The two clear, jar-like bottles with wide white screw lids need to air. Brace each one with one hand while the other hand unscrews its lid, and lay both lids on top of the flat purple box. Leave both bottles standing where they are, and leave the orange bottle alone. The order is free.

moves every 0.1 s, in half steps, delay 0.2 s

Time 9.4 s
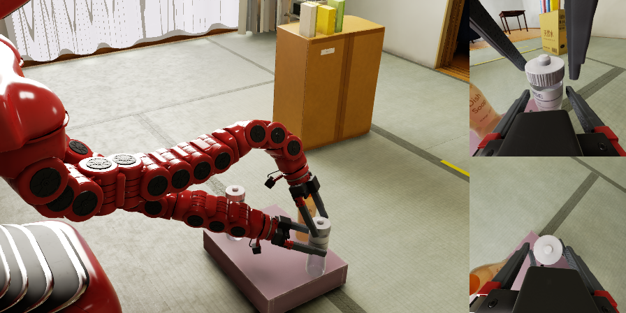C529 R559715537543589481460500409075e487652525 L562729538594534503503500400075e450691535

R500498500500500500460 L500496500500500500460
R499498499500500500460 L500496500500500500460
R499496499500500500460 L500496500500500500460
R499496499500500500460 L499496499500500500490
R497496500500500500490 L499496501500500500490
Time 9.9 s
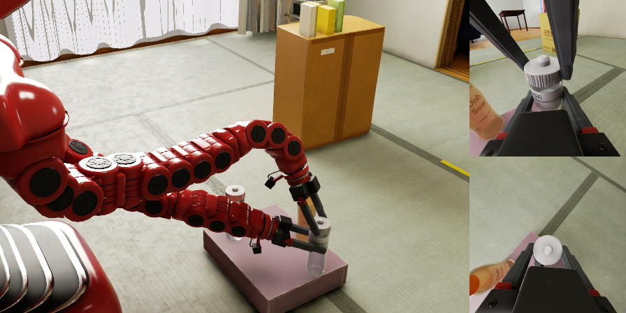C529 R559715537543589481460500409056e487652525 L562729537594534503503500400054e450690535

R499498501500500500490 L499498501500500500490
R499498501500500500490
hold
R499496499
hold
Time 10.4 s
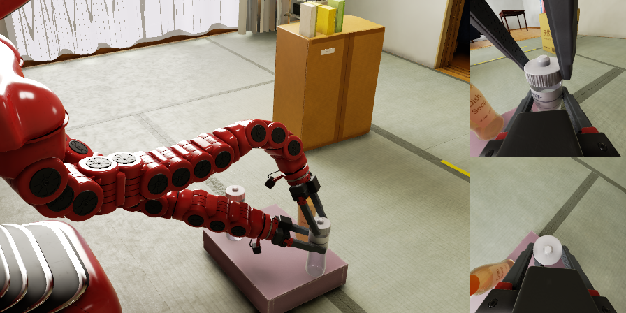C529 R559715537542589481459500409056e487651525 L562729538594534503503500400054e450690535

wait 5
R499492499 L500494500
R500490500 L500492500
hold
hold
hold
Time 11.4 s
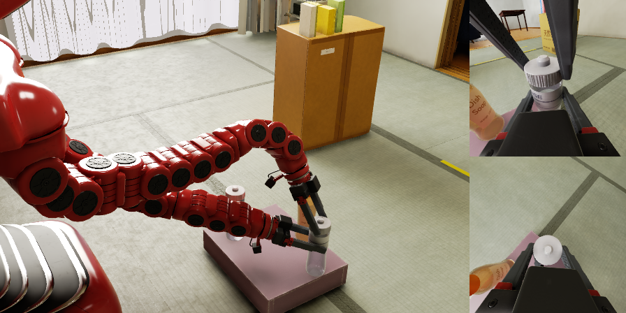C529 R559715537542589481460500409056e487651525 L562729537594534503503500400054e450690535

R500494500501492499500
R500494500501482499500
R499496499500468500500
R500498500499454499500 L500500497
R501500501499448499500
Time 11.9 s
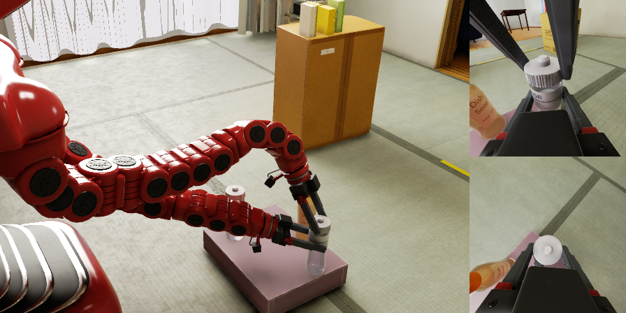C529 R559714537543589483463500407056e487653524 L562728538594535504504500400054e449691534

R500500503499446499500
R501500501499446499500
R501500501499446499500
R501498501499446499500
R501498501499448499500
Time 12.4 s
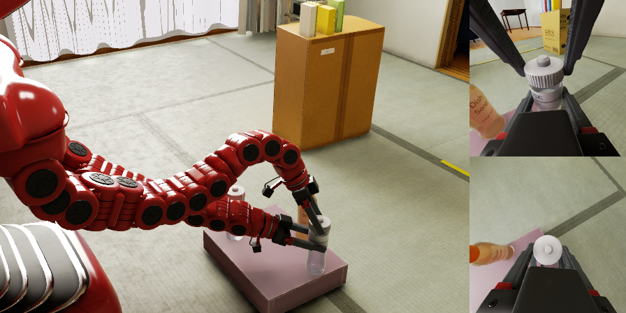C529 R559714537547589500498501400056e485665515 L562728538594534504504500400054e449691534

R500494503499450499500
R500496503500450500500
R499496501500450500500
R499496501500450500500
R499494501500452500500
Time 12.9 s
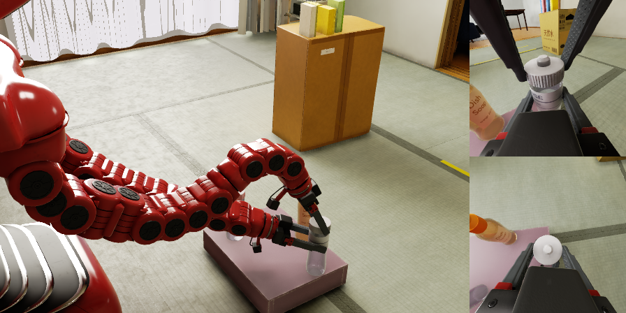C529 R559715537544588515532500405056e487669506 L562729537594534503503500400054e450690535

R500494503500452500500
R500494503500452500500
R499494501500452500500
R499494501500452500500
R497494500500450500500
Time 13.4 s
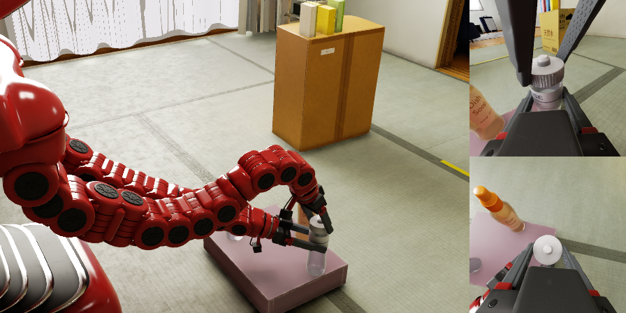C529 R559714538534589531567500426056e492669497 L562729538594534503503500400054e450690535

R499494501500450500500
R497494500500450500500
R496496501500452500500
R497494500501454499500
R497494500501460499500
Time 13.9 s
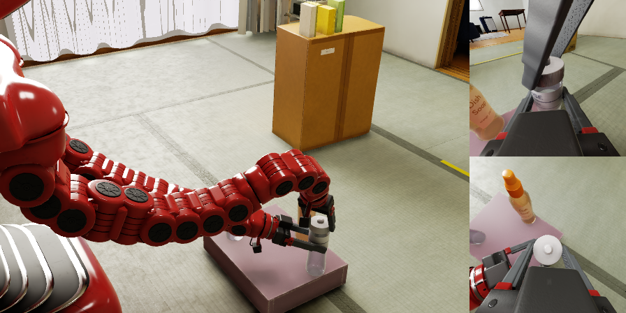C529 R559715538520589542589500455056e499663491 L562729538594534502503500400054e450690535

R499494499500468500500
R500494500500480500500
hold
hold
hold
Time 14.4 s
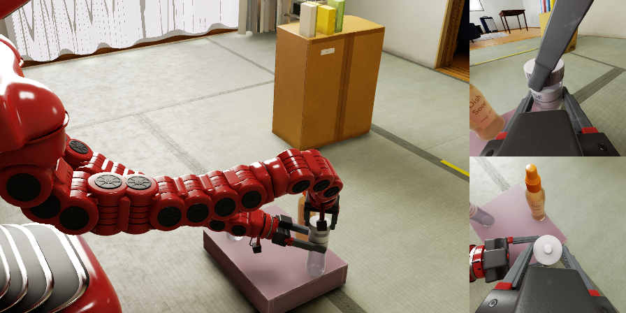C529 R558714538509588546598500479056e506652487 L562729538594534503503500400054e450690535

hold
R500496500500500500519
hold
hold
R497496500
hold
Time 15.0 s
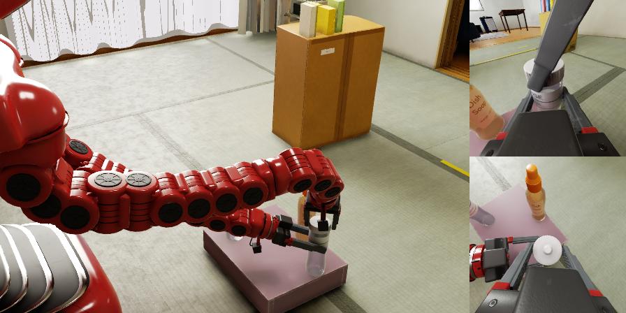C529 R559714538509588546598501480067e507649487 L562729537594534503503500400054e450690535

hold
R499496501501506499500
R500496500500518500500
R500498500500534500500
R500500500500552500500
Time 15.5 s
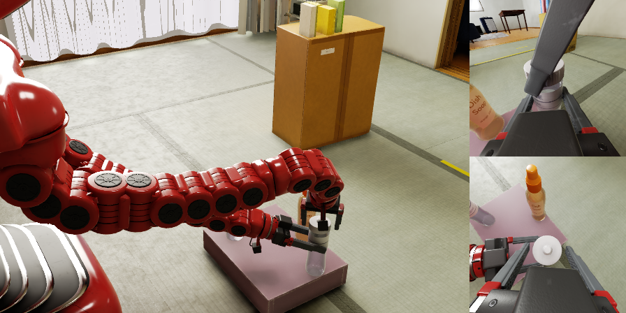C529 R559714538509588546598501479075e506651487 L562729537594534503503500400054e450691535

R500500500500570500500
R503500500500584500500
R503500497500592500500
R503500497500594500500
R501498499499596499500
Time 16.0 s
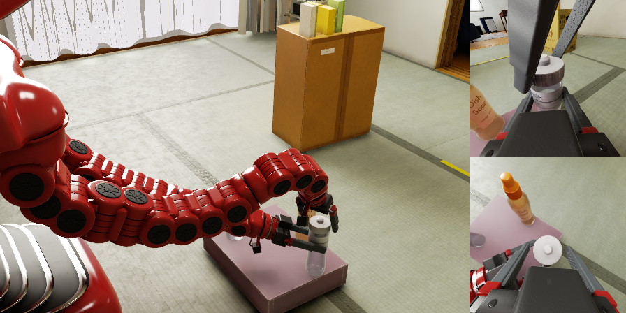C529 R559714538526588539582501443075e497665492 L562729537594534503503500400054e450691535

R500498497499596499500
R500498497499596499500
R500498497499596499500
R502496496499592499500
R499494496499586499500
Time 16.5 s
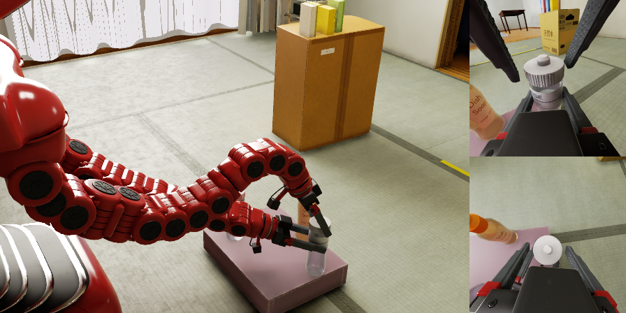C529 R559714537545589513526501403075e487669507 L562729537594534503503500400054e450690535

R496494496499572499500
R496494498499556499500
R497494497499538499460
R496494498500520500460
R497494500500508500460
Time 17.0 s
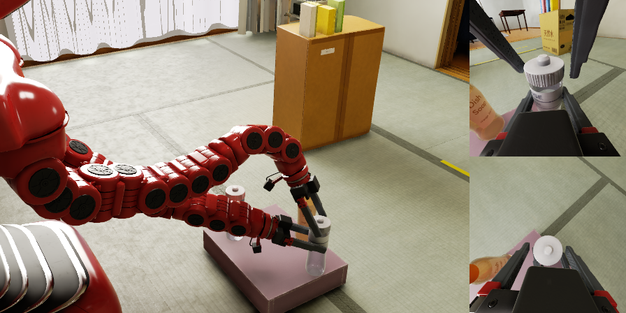C529 R559714537544588485468500405075e486656522 L562729537594534503503500400054e450690535

R499498501500502500460
R499500501500500500490
R499498501500500500490
R499498499500496500490
R499498501500488500500
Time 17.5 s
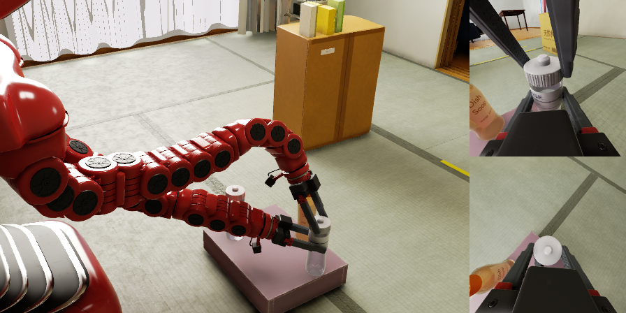C529 R559714537543588481459500409056e487651525 L562729538594534502503500400054e450690535

R499500501500476500500
R499500501500464500500
R499498501500450500500
R500500503500440500500
R500500503500432500500
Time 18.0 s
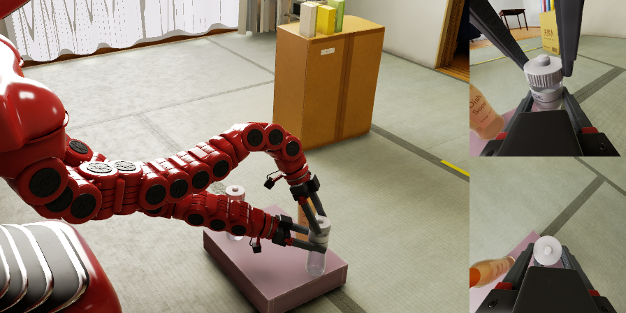C529 R559714537545588486470500405056e486657522 L562729537594535503503500400054e450690535

R500500503499428501500
R497500503499424501500
R498498504500422500500
R498498504500422500500
R497498503500424500500
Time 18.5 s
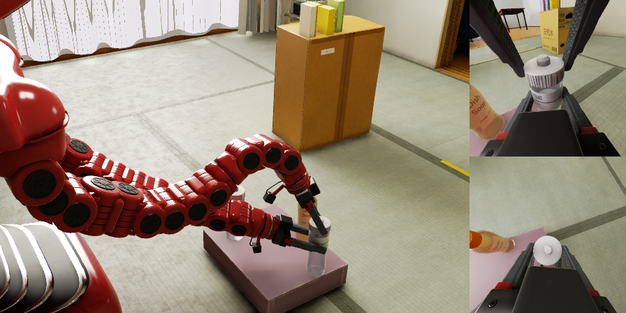C529 R559714537546588509518500402056e486668509 L562729537594535502503500400054e450690535

R497498503500424500500
R497498503500424500500
R499498501500424500500
R497498500500426500500
R497498500500432500500
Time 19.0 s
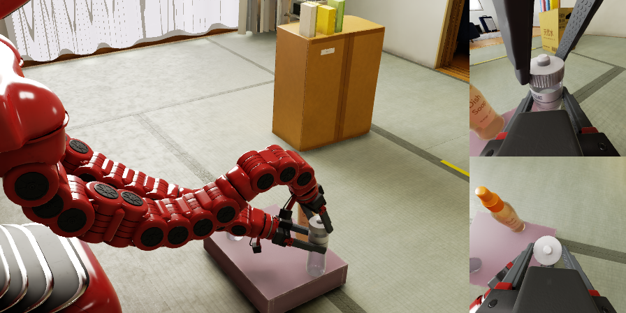C529 R559714538534588532569500427056e492668496 L562729538594535503503500400054e450690535

R497498500500440500500
R497498500500452500500
R499498499500462500500
R499498499500476500500
hold
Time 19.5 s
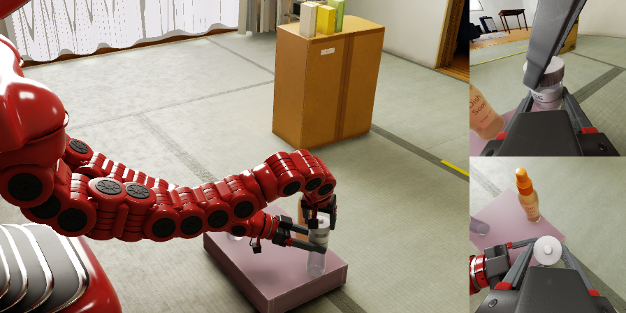C529 R558714538515588544595500469056e503658488 L562729538594535503503500400054e450690535

R499498499500496500500
hold
hold
hold
R500500500500500500519
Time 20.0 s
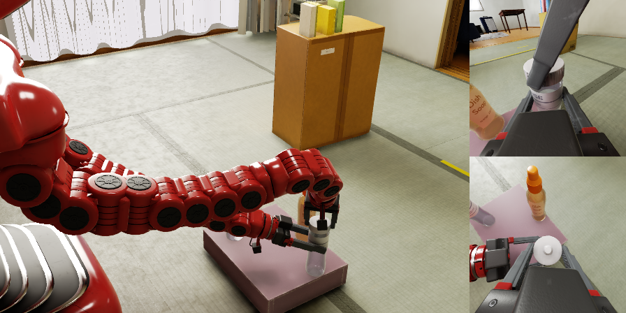C529 R558714538510588546598500480056e506652487 L562729537594534503503500400054e450690534

hold
hold
hold
R500498500500508500500
R500498500500518500500
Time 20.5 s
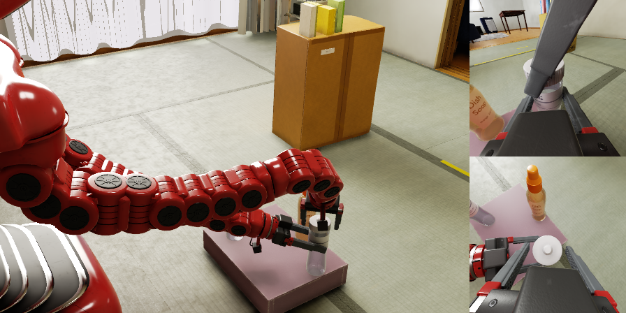C529 R558714538509588546598500480075e506652487 L562729537594534503503500400054e450690535

R500498500500534500500
R501496499500552500500
R501498499500570500500
R503496500500584500500
R501498499500590500500
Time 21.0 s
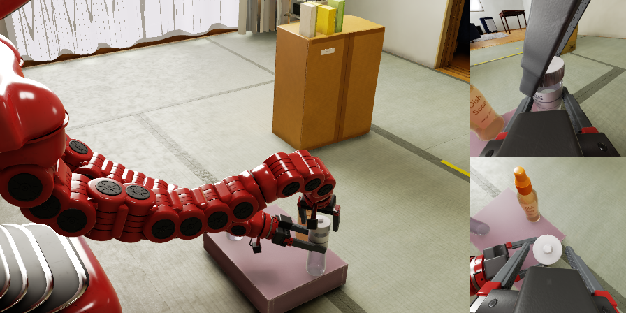C529 R558714538519588543591500459075e502660489 L562729537594534503503500400054e450690535

R500498500500594500500
R504496499499596499500
R503498497499596499500
R501496499499596499500
R500496497499596499500
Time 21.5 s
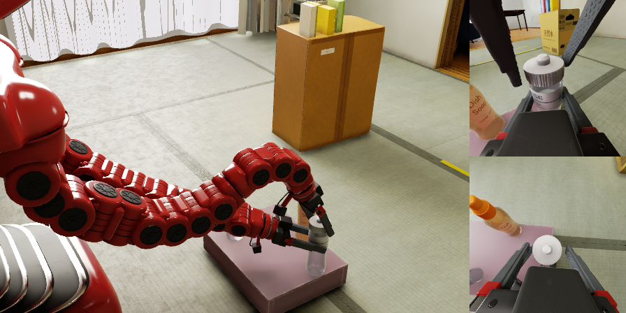C529 R559714537541589522546501411075e490669500 L562729537594534503503500400054e450690535

R500494497499594499500
R500494497499586499500
R497494497499572499500
R497492497499556499500
R496492498500538497460
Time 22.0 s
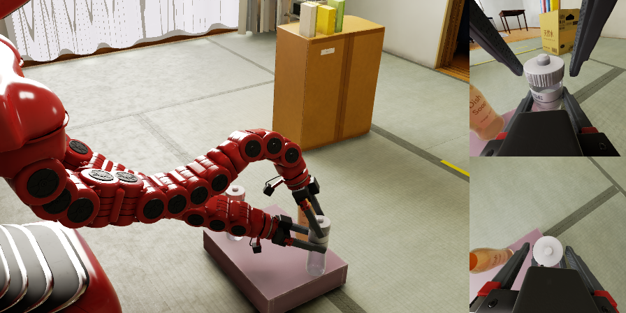C529 R559715537545589491480500402075e486662517 L562729537594534503503500400054e450690535

R496492498500520500460
R499492501501508499460
R499496499500502500460
R499498501500500500460
R499498501500500500490
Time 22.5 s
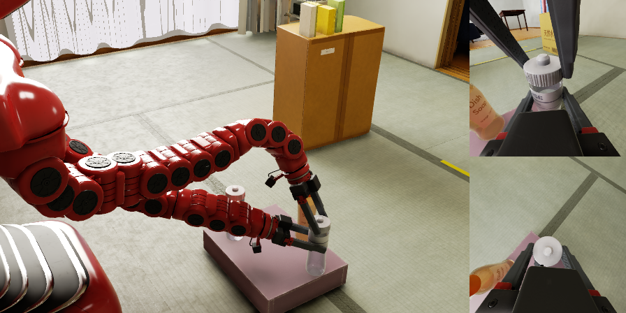C529 R559714537543588481459500409056e487651525 L562729538594534503503500400054e450691535

R499496501500496500490
R499496501500488500490
R497496503500476500500
R499498501500464500500
R497498503500450500500
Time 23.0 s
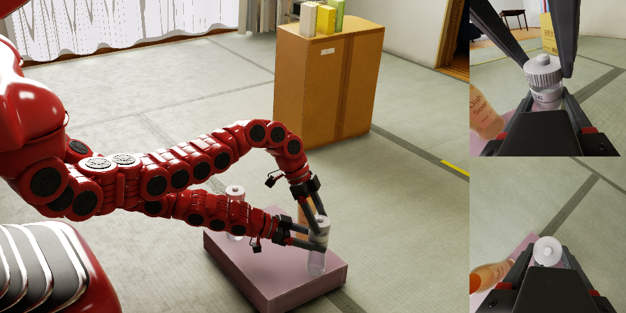C529 R559714537543588482462500407056e487652524 L562729538594534503503500400054e450690535

R497498503500440500500
R498498504500430500500
R498496504499426501500
R498498504499424501500
R498494504500424500500
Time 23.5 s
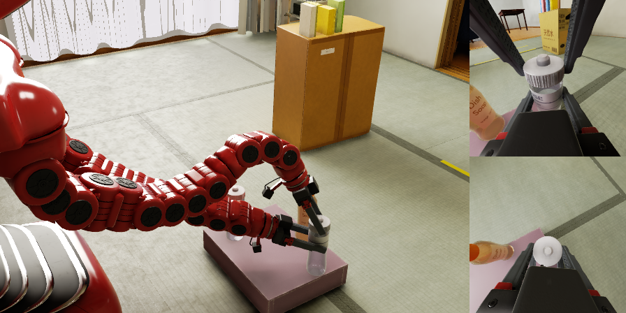C529 R559714537547588501502500400056e485665514 L562729537594535503503500400054e450690535

R497496503501426501500
R497494503501426501500
R499494501501424501500
R499494501501424501500
R497494500501424501500
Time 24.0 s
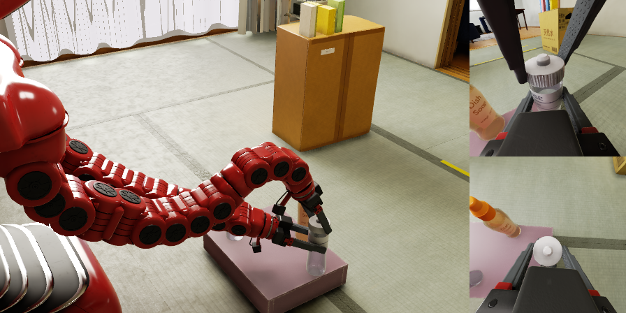C529 R559714538539588526555500417056e489670501 L562729537594535503503501400054e450690535

R497494500501428501500
R499494499500432500500
R497496497500440500500
R497494497500452497500
R499492499500464497500
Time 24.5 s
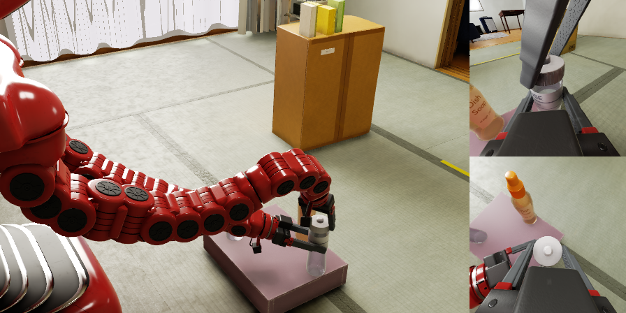C529 R558714538519589543591501458056e499662490 L562729537594534502503500400054e450690535

R500490497499476499500
R500488497
R500486497
hold
hold
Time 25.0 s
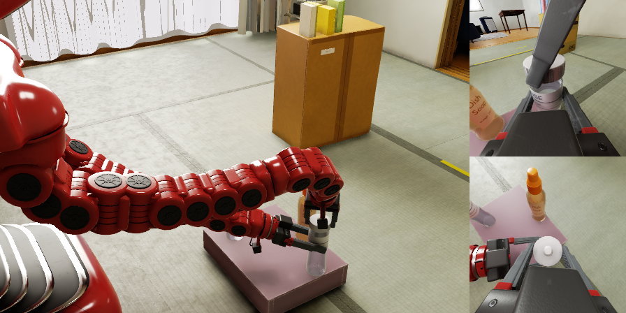C529 R558713538509588546598500480056e506651487 L562729537594534503503500400054e450690535

hold
R500488500
R500478500 L499496501500500500522
R500468500
R499466499
R497468500
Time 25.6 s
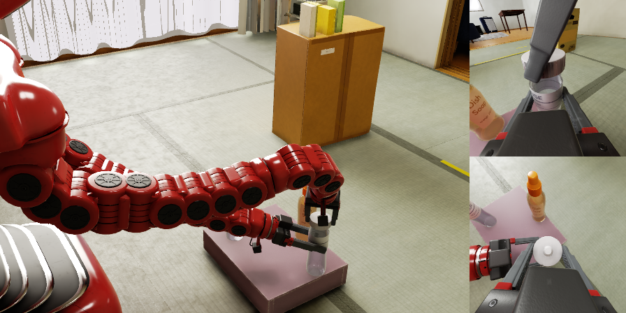C529 R559710538510589545598500479056e506650488 L562729537594534503503500400059e450690535

R497474500 L497496500
R500480500 L484498498
R500486500 L468498497501500504500
R500488500 L442498497500500508500
R499490501 L422496499500500511500
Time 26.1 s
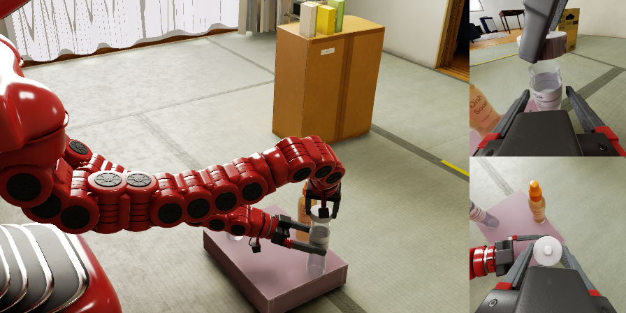C529 R558705538509589545598500479056e506647487 L561728537594534503503500400076e449691535

R499490501 L408486501498502516500
R499492501 L401476502499502520500
R497494503 L406448508501506527500
R490494510501502499500 L413422513500508533500
R468496536500508500500e475534515 L421400527500514535500
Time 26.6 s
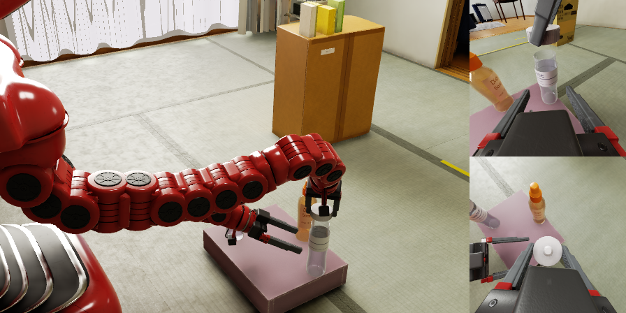C529 R558704538509589545598500479056e506646487 L543726537589545502502500400076e434698530

R443496565500516500500e455556540 L422394537500518535500
R422502587500520500500 L422408560502526526500
R416508592501522499500 L420426578501534516500e508448588
R419538584501520501500 L420450596500538506500
R427566568501518501500 L420462608499542499500
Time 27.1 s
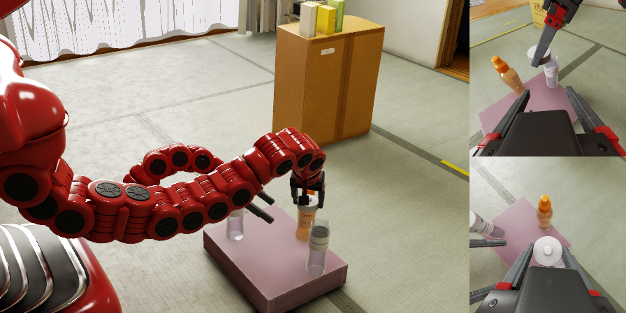C529 R549703549514588545596499470056e499654493 L525706546578563492490500401076e433687530

R443598545501512501500 L423474613497544494500
R460620521500508500500 L423478616496544490500
R474632502 L427480609495542489500
R482632495 L430482598493538490500
R486620491 L442484579495532491500
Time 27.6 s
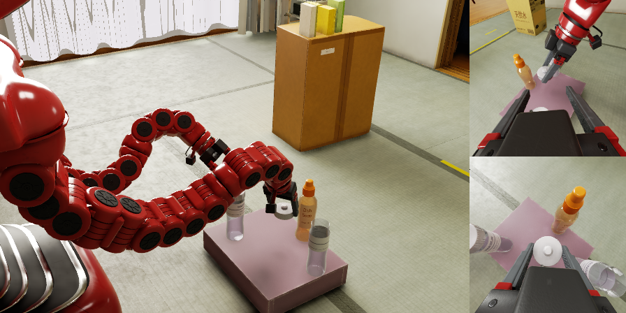C529 R536722560518588543592501460056e484672505 L508699569574560469461501408076e428683558

R490600490 L456488561495524494500
R495568491 L473490536496514496500
R497540494 L487494518
R500518497
hold
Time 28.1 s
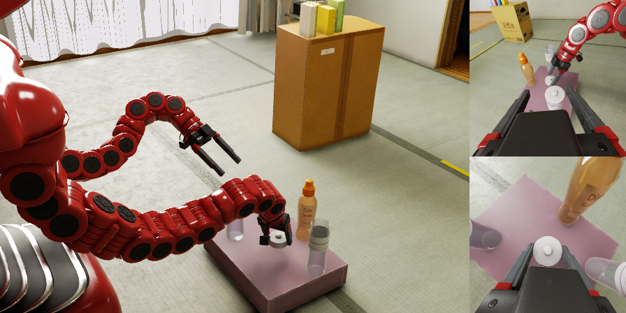C529 R534744558518588543592500460056e479686503 L498697583570554453444500417076e420680583

hold
hold
hold
L500498500
hold
R501498499 L501498499
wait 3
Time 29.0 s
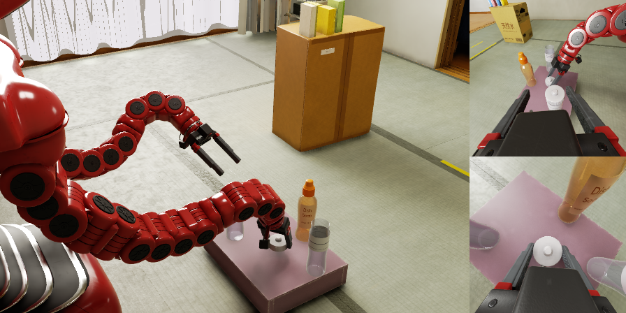C529 R534746558519588543592500460056e479687503 L498697584570554453444500417076e419680584

R500514500 L500498500
R499528501
R499534501
R499526499
R499514499
R500508500
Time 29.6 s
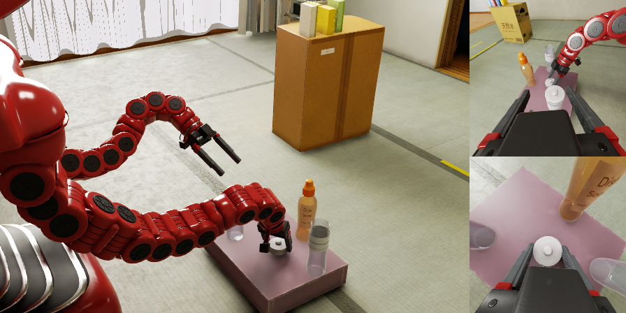C529 R534750558518588543592501460056e479688503 L499697583570554453444500417076e419680584

hold
R501500501500500500519
R500498500
hold
hold
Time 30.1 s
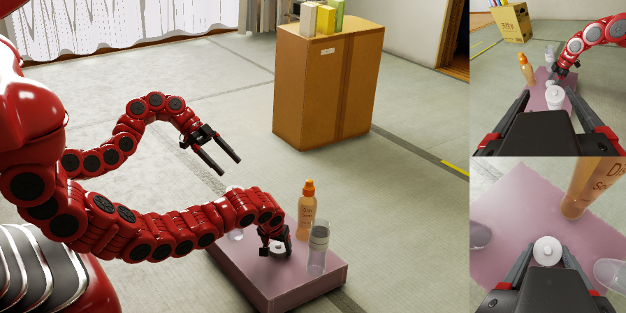C529 R534752558518588543592500460056e479689502 L499697583570554453444500417076e419680584

hold
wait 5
R500484500 L494512500500502500500
R500466500 L487528501499504499500
R499442501500502500500 L476554503497508497500
R497424503500506503500 L469574505497510494500
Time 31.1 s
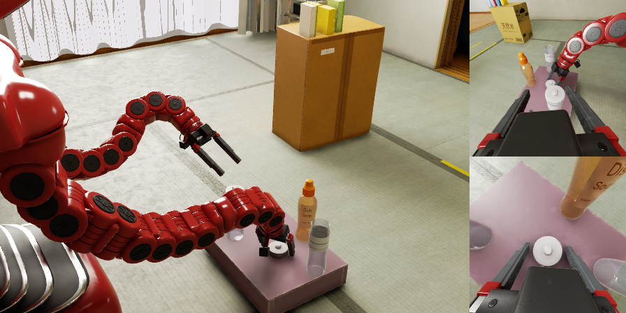C529 R534752558518588543592500460075e479689502 L499698583570554453444500417076e419680584

R496408507501526513500 L462594509496514493500
R494396511501548524500 L460604510495514491500
R490396515500572535500 L463602513493514493500
R485404516500588541500 L470594517495510494500
R485408519500596544500 L482574519496508496500
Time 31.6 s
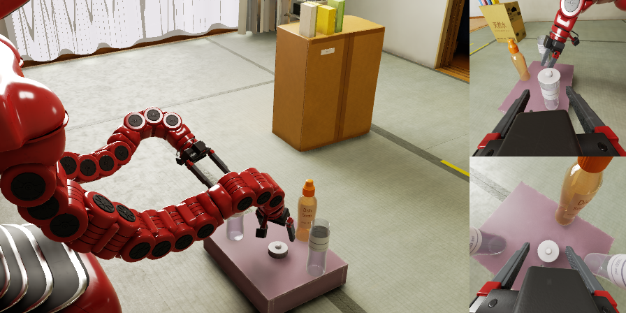C529 R533736559519589541586505449075e479683505 L492714585567550446437500422076e412690588

R484410524500600541500 L487556515497506497500
R479418522499602540500 L494530511
R477422522499602537500 L497510506501500499500
R468432522497602535500
R467436523497602532500e510410529 L500498500
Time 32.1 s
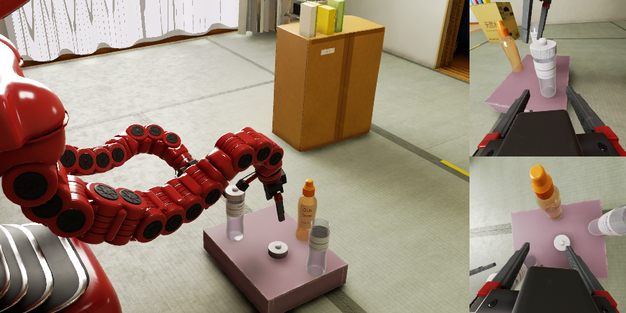C529 R530717563516594530528524407075e481666515 L488730588565545439432499426076e407694596

R460448524498604530500e509406522
R454458521496604528500e509402513
R444468522495604524500e505404514
R440478523494604522500e501400521
R436488519494602520500e492414529 Le503500500
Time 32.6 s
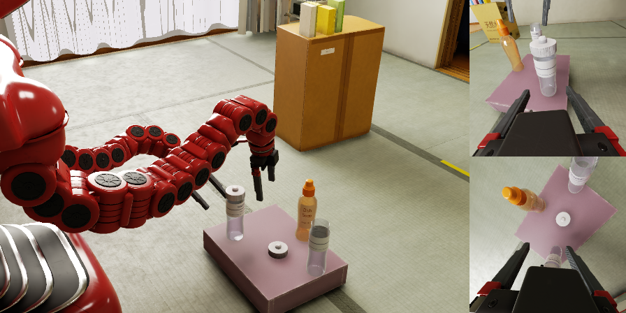C529 R522705569511598517450520416075e483647521 L488731588566545440433500426076e407695596

R437494521495598518500
R437496521494592517500e476472542
R440502521494586514500e477492546 Le501496501
R448500518491574511500
R458494514493558507500 L500490500
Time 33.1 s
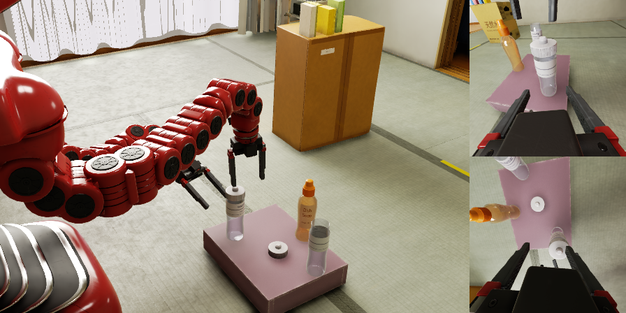C529 R509703574505600506404506472075e480632528 L488731588566545440433500426076e406695596

R474502508496538504500 L500496497
R487500504 L499498501
L500496500
R499494501
L500496500
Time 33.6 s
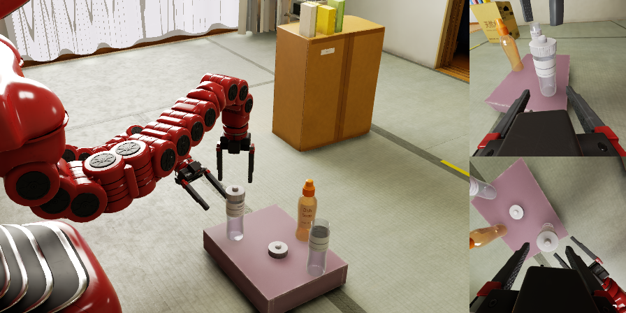C529 R501703576500600500401500512075e477631533 L488731588566545440433500426076e407694596

hold
R500502497 L506498495
R499508499 L515498486
R499520499 L528498474
R499528499 L537498466
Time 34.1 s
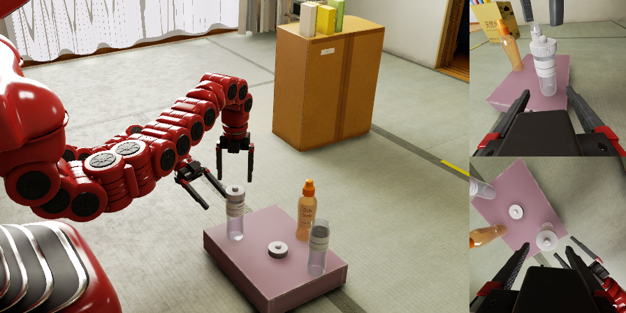C529 R501703577500600500401500512075e477631534 L488731588566545440433500426076e407694596

R499536499 L544498459
R499538499 L547498453
R500536497 L547498453
R500530497 L545498458
R501524499 L537498466
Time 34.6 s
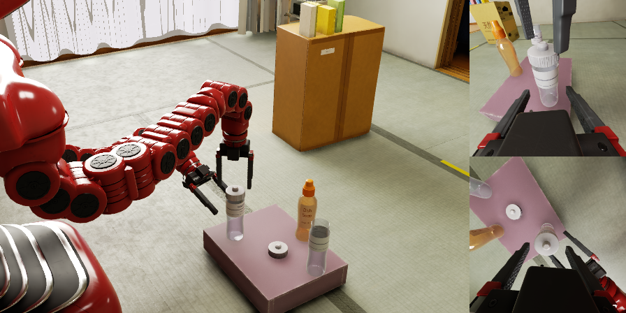C529 R501710577500600500401500512075e477635534 L496731581566545440432500426076e412694592

R500518500 L528498474
L516498485
hold
R499498499
R499498499500500500460 L500496500500500500460
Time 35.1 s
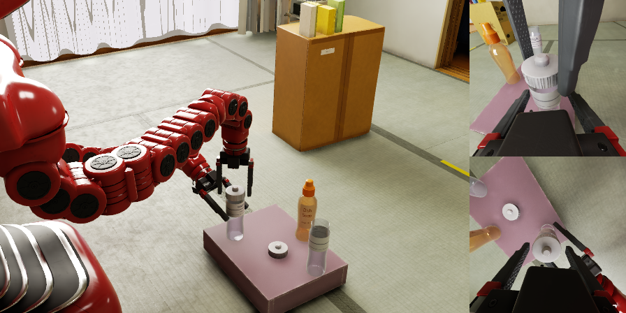C529 R501715577500600500401500512075e476638534 L504731574566545440432500426076e417692589

R499498499500500500460 L500496500500500500460
R499498499500500500460 L500496500500500500460
L500498500500500500460
R499498499500500500460 L500498500500500500490
R497498500500500500490 L500498500500500500490
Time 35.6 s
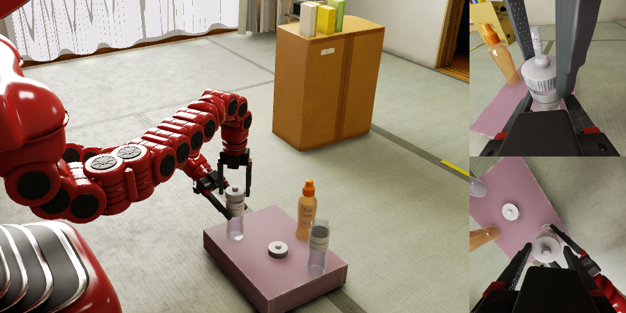C529 R501715577501600500401501512060e476638534 L504731574566545440432500426054e417692588

R497498500500500500490 L500498500500500500490
R497498500500500500490
hold
hold
R499498499
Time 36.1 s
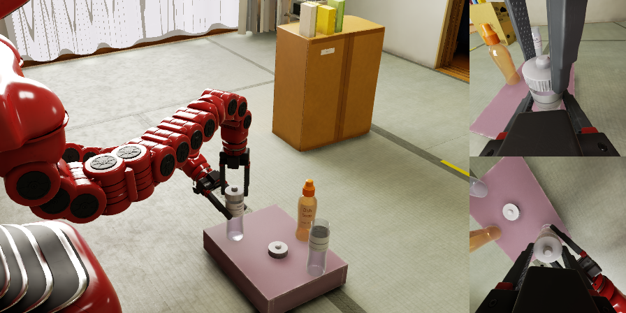C529 R501715577501600500401501512055e476638534 L504731574566545439432500426053e417692589

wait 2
R499498499501480501500
R499498499501456501500
R499498499500418500500
R497496497500386500500
R497496497500366500500 L500498497
R499496499500358500500
